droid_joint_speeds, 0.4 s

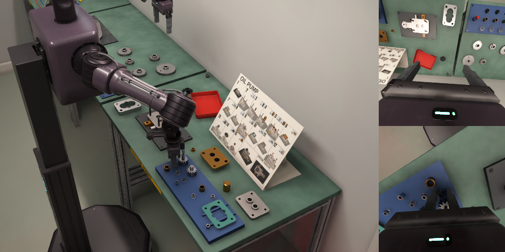R joints 78 62 -123 117 -51 -24 -20, 316 -259 21, 1 0 -100, 38 93 1, 25. L joints 140 29 -131 97 -73 40 149, 503 183 392, 0 0 -100, 0 100 0, 110. Torso joints 893. Base. Camera -247 -1406 1256, 37 68 -63, 87 -49 0

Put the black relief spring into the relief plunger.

[0.00, 0.00, 0.00, 0.00, 0.00, 0.00, -0.02, 1.00, 0.00, 0.00, 0.00, 0.00, 0.00, 0.00, 0.00, 0.00, 0.000, 0.000, 0.000, 0.000]
